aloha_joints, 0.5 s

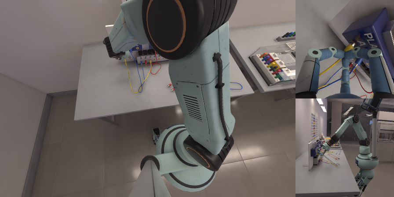R joints -34 28 101 108 -28 -19, 569 273 161, 65 -3 -76, 29 -91 28, 1, tips 0 -9 132, 7 3 129, -6 6 133. Torso joints 285. Base. Head -9 68. Camera 28 201 661, 37 -6 -93, -16 -99 0
[-0.594, 0.491, 1.765, 1.880, -0.480, -0.330, 0.01, 0.000, -0.009, 0.132, 0.007, 0.003, 0.129, -0.006, 0.006, 0.133, 0.285, 0.000, 0.000, 0.000, -0.160, 1.189]

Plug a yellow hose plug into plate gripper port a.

[-0.594, 0.491, 1.765, 1.878, -0.479, -0.329, 0.19, 0.000, -0.021, 0.133, 0.020, 0.012, 0.133, -0.017, 0.010, 0.133, 0.285, 0.000, 0.000, 0.000, -0.159, 1.189]
